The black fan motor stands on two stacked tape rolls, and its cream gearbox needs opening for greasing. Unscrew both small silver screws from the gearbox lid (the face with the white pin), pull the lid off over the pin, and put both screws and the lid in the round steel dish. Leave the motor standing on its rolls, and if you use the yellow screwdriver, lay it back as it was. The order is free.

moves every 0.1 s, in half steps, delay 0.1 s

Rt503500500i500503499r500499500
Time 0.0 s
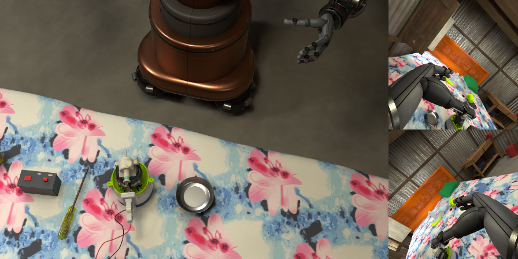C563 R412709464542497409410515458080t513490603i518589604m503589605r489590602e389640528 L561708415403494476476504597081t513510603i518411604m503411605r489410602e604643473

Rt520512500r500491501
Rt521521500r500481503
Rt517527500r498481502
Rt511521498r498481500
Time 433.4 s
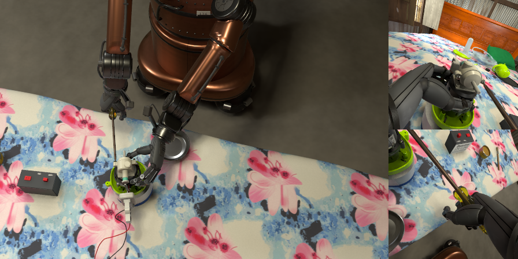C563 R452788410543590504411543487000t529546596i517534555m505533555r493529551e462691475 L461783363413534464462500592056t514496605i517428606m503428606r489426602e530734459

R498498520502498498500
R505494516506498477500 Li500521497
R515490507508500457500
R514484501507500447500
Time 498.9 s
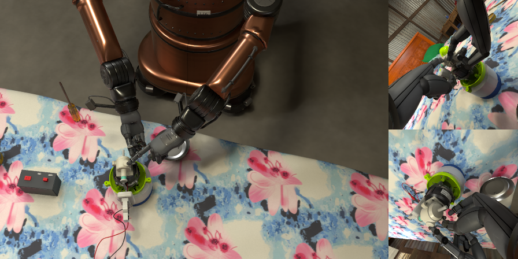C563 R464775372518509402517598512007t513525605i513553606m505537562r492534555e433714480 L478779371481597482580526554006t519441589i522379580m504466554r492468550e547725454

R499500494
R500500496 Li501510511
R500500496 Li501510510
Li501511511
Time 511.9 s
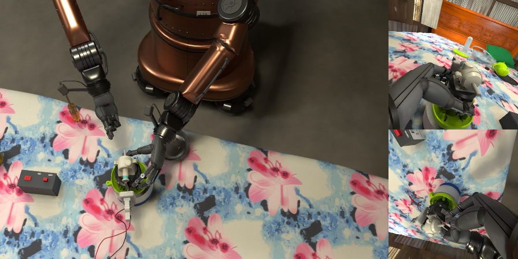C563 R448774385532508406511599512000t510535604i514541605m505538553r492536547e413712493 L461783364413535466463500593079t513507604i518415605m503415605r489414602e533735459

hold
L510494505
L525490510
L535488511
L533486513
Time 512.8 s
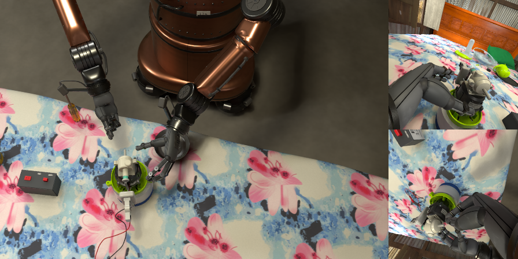C563 R448774385532508406511599512000t510535604i514541605m505538553r492536547e413712493 L471778368413535466463500593079t513507604i518415605m503415605r489414602e549726454

L523480510
L509492505
hold
hold
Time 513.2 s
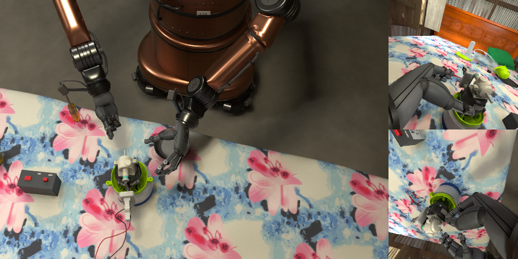C563 R448774385532508406511599512000t510535604i514541605m505538553r492536547e413712493 L476774370413535466463500593079t513507604i518415605m503415605r489414602e556721453

Lt500497500i500495498m500503500r500503500
Lt500482500i501487495m500516500r500514501
Lt500470500i502489495m500516501r499518501
Lt500464499i502490495m499515500r498518500
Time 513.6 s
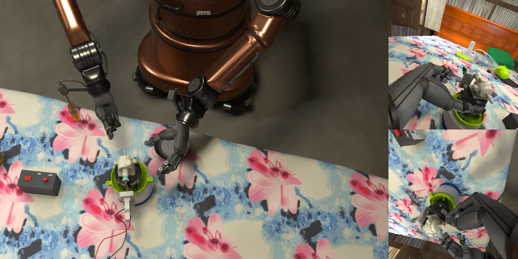C563 R448774385532508406511599512000t510535604i514541605m505538553r492536547e413712493 L476774370413535466464500593069t513497605i518406602m503424606r489422603e556721453

Lt503462492i502493496m500517496r499518498
Lt505465487m501517495r500517496
Lt506471485i501493496m501517494r502517495
Li501493496m501515493r502516494
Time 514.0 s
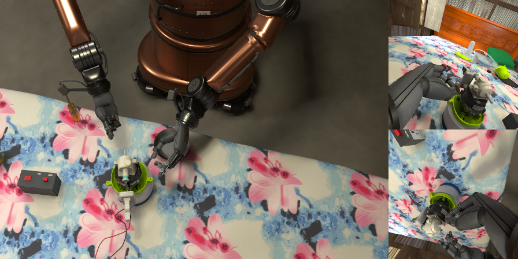C563 R448774385532508406511599512000t510535604i514541605m505538553r492536547e413712493 L476774370413535466464500593018t516453597i520400599m503444602r488445600e556721453

Li501493495m501514491r502515492
Li501493495m501513490r502514491
Li501493494m500512489r502513490
Li501491492m500511488r502511489
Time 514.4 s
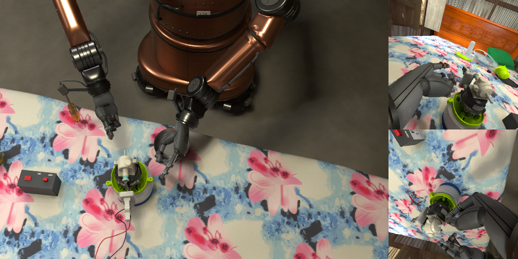C563 R448774385532508406511599512000t510535604i514541605m505538553r492536547e413712493 L476774370413535466464500593001t519441589i521392594m504462591r491464591e556721453

L502498502498502498500i501492492m500510488r501510488
Rt504505499i501495498m500499502r500499501 L509502507491514487500i501491490m500508487r501509488
Rt503497500i499504500m500500505r500498505 L517504513484526475500m500507487r501508487
Rt503492500i499510500m500499509 L519504514481532470500i500496496m500504489r501505488
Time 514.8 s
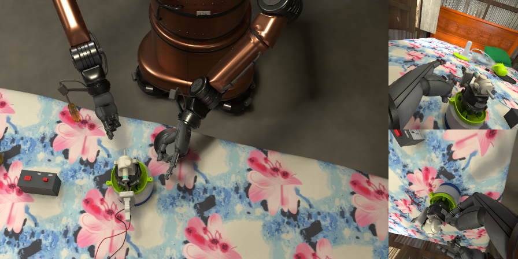C563 R448774385532508406511599512000t510535604i515542605m505537554r492536548e413712493 L478775371413539470471507595000t519441589i523382584m504474576r492476576e558721454

Rt502492500i498510500r500499505 L518506517479534468500m500501492r500502491
Rr500499505 L515504515479534468500m500499494r500500493
L515502513479532470500m500498495r500499494
Rr500500502 L509498509481530468500m500498495r500498495
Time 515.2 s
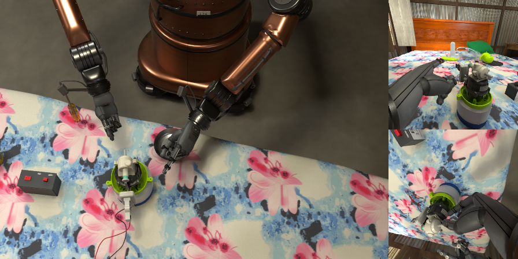C563 R448774385532508406511599512004t512527604i513551605m505537562r492534554e413712493 L482776375419557484499526597001t519441589i522379581m504475565r493479564e564720454

L501496506481530466500m500497495r500498495e521538514
L496492500481528468500m500497496r500497496
L502494496481524470500m500497496r500497496
R518500496504504498500 L498492498481524470500m500497496r500497496
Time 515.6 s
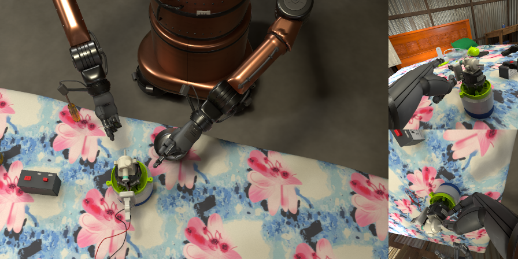C563 R448774385532508406511599512005t513527604i513552605m505537562r492534556e413712493 L482776376433574491527536589002t519440589i522379581m504472560r493476558e568729458

R545500492509510493500 L492488499479526468500m500497496r499497496
R563500486511514491500 L490488495479528466500m500497496r499497496
R565502484511514491500 L487488493481528464500m500497497r499497496
R550500479509512489500 L481490492482528461500r500497497
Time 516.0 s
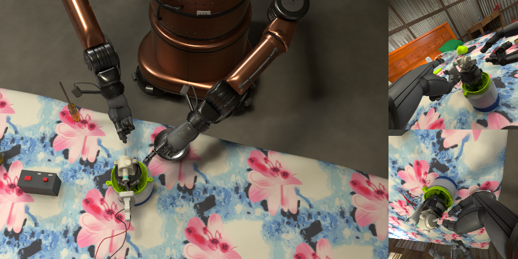C563 R458774383525512404517597517005t513527604i513552605m505537562r492534556e420707487 L482775375452587490554538575004t519440589i522379581m504468555r492472553e565731457

R534502473507508489500 L481490488484528461500r500496497
R517502470503504492500 L483490487485524465500
R509502471501502494500 L485494489487520471500
R504500476 L489502493492514479500
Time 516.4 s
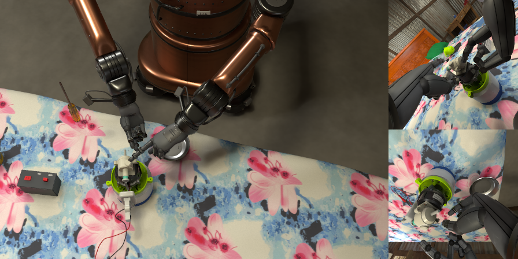C563 R464775377521515403524595520005t513527604i513552605m505537562r492534556e428711483 L478773372476596486576528559005t519440589i522379581m504466554r492468549e553724454

R500500480500500498500 L494508497495508488500
R499498486 L498508500
L498504500500500498500
L500500500
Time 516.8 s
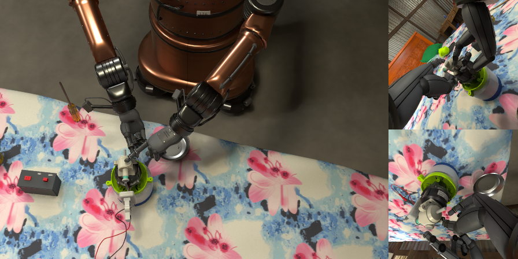C563 R465775373521515403526595520005t513527604i513552605m505537562r492534556e431717481 L477775371483597485581523554005t519440589i522379581m504466554r492468549e547723454

hold
hold
hold
L500500500
L500504500
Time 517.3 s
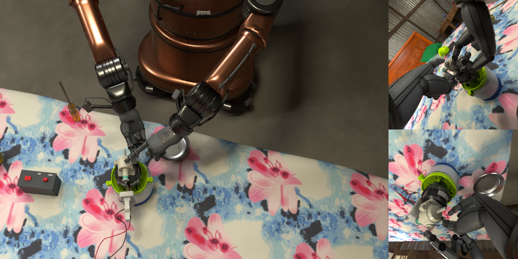C563 R465775373521515403526595520005t513527604i513552605m505537562r492534556e431717481 L477775371483597485581523554005t519440589i522379581m504466554r492468549e546723454

L500510500
L500510500
L500508502
L500506502
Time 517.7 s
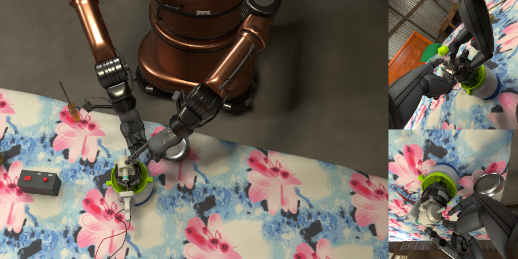C563 R465775373521515403526595520005t513527604i513552605m505537562r492534556e431717481 L477777371483597485581523554005t519440589i522379581m504466554r492468549e546724454

L500506500i500502501
L500506500i501502501
Li501503502
L500504502i501505505
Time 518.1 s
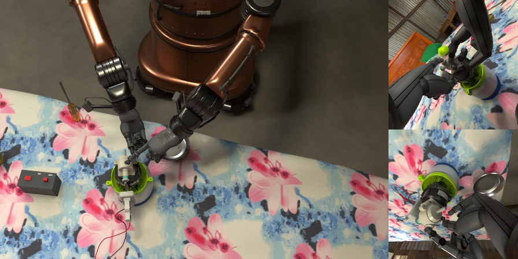C563 R465775373521515403526595520005t513527604i513552605m505537562r492534556e431717481 L477778371482597484581523554006t519440589i522378579m504466554r492468549e545725454

L500504502i500507508
Li501505507
L500506502
hold
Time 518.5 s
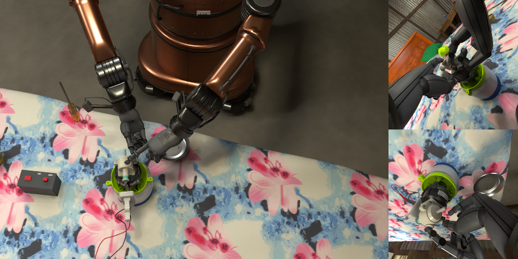C563 R465775373521515403526595520005t513527604i513552605m505537562r492534556e431717481 L477778371482597484581524554006t519440589i523378580m504466554r492468549e546725454

Li500506507
L500508502i500507508
R500500500 Li500508509
Li500510510
Li500511511
Li500510510
hold
R500500498 Li501508508
